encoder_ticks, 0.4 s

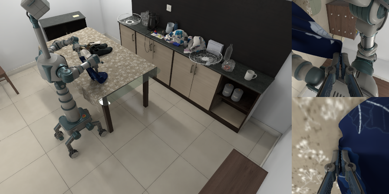R joints 89 -11 -122 62 -78 63 -97, 488 105 770, 0 -3 -100, -21 -98 3, 2. L joints 66 49 -50 128 -53 62 -123, 304 31 1126, -32 -85 -42, -6 -42 90, 2. Torso joints 346. Base. Camera -393 -1645 2235, 49 50 -71, 71 -70 0
3064,1927,664,2750,1158,2764,940,2,2803,2610,1482,3509,1446,2758,645,2,346,0,0,2048

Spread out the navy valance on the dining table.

3089,1950,676,2789,1163,2762,964,3,2801,2635,1504,3513,1453,2764,627,0,346,0,0,2048
